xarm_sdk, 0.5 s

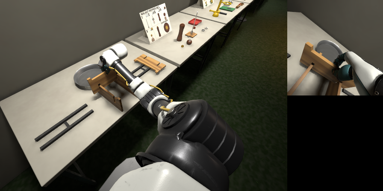R 590 -455 167, 10 2 -99, 99 -8 10, 5, tips 16 47 122, 23 67 124, 7 67 124, -11 43 56, -22 42 51. Base. Head -55 50. Camera 37 -69 702, 37 -52 -77, -82 -57 0
arm.set_servo_cartesian([589.8, -454.8, 166.8, 174.4, -1.9, 85.5])
arm.set_gripper_position(48)
arm.move_thumb(15.6, 46.9, 121.9)
arm.move_index(22.5, 67.5, 124.5)
arm.move_middle(6.6, 67.2, 124.3)
arm.move_ring(-10.6, 42.6, 55.9)
arm.move_little(-22.1, 42.1, 51.0)
base.move(0.0, 0.0, 0.0)
head.move(-55.1, 50.1)

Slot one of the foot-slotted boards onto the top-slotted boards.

arm.set_servo_cartesian([589.0, -454.6, 153.0, 174.3, -1.8, 85.5])
arm.set_gripper_position(0)
arm.move_thumb(19.0, 75.2, 104.8)
arm.move_index(20.8, 48.6, 117.7)
arm.move_middle(5.5, 49.6, 116.8)
arm.move_ring(-10.8, 42.9, 55.6)
arm.move_little(-21.5, 41.6, 51.3)
base.move(0.0, 0.1, 0.0)
